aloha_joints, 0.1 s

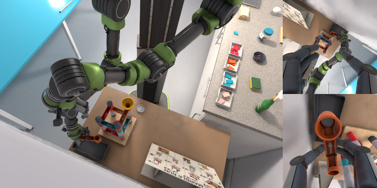R joints 35 4 91 33 -63 149, 507 -410 991, 8 24 -97, -99 10 -5, 21, tips 0 -18 145, 12 20 146, -12 20 146. L joints -48 70 61 21 -99 151, 525 -325 1468, 3 5 -100, 7 -100 -4, 51, tips 0 35 145, 12 -34 146, -12 -34 147. Torso joints 843. Base. Camera 736 -95 2065, -45 1 -89, -3 100 3
[-0.843, 1.229, 1.072, 0.365, -1.727, 2.637, 0.41, 0.000, 0.035, 0.145, 0.012, -0.034, 0.146, -0.012, -0.034, 0.147, 0.603, 0.073, 1.582, 0.584, -1.107, 2.599, 0.17, 0.000, -0.018, 0.145, 0.012, 0.020, 0.146, -0.012, 0.020, 0.146, 0.843, 0.000, 0.000, 0.000]

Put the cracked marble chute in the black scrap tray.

[-0.843, 1.229, 1.071, 0.365, -1.728, 2.637, 0.41, 0.000, 0.035, 0.145, 0.012, -0.034, 0.146, -0.012, -0.034, 0.146, 0.572, 0.128, 1.352, 0.475, -0.902, 2.717, 0.05, 0.000, -0.005, 0.140, 0.012, 0.006, 0.142, -0.012, 0.008, 0.142, 0.843, 0.000, 0.000, 0.000]
